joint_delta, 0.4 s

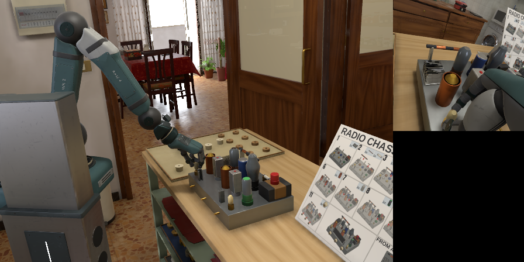R joints 77 6 146 -13 31, 183 -389 910, 33 -6 -94, -19 -98 -1, 8, tips 17 29 124, 16 60 125, 7 44 69. Torso joints 582. Base. Camera -944 -661 1422, 92 21 -32, 20 -98 -8

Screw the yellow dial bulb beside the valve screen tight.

R500500500500500495t486504500i514496500m500500499
